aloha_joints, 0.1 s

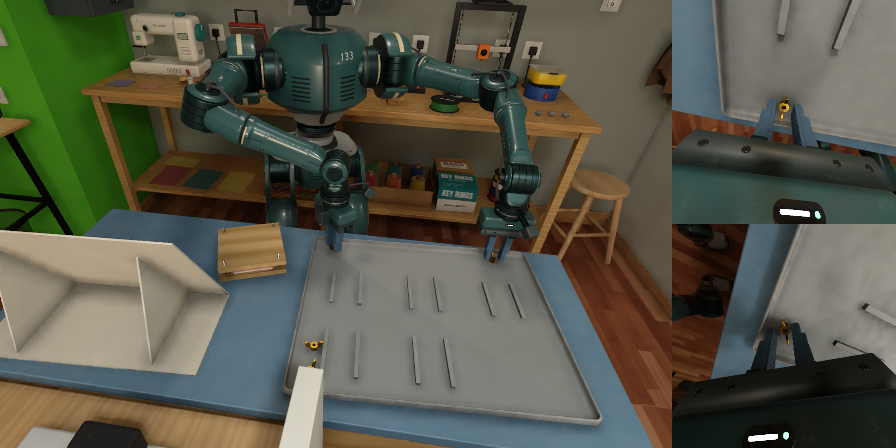R joints 92 16 -111 89 -88 70 -38, 462 -34 24, 2 0 -100, 94 35 1, 22. L joints 92 40 -113 63 -79 71 3, 573 337 26, 0 1 -100, -30 -95 -1, 22. Torso joints 374. Base. Camera 1182 -192 620, -79 18 -59, 20 98 3
[1.599, 0.700, -1.979, 1.093, -1.373, 1.243, 0.050, 0.20, 1.608, 0.276, -1.932, 1.549, -1.541, 1.220, -0.666, 0.20, 0.374, 0.000, 0.000, 0.000]

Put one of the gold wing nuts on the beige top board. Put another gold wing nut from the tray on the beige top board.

[1.592, 0.695, -1.990, 1.087, -1.368, 1.226, 0.049, 0.20, 1.594, 0.271, -1.939, 1.538, -1.550, 1.209, -0.667, 0.20, 0.374, 0.000, 0.000, 0.000]
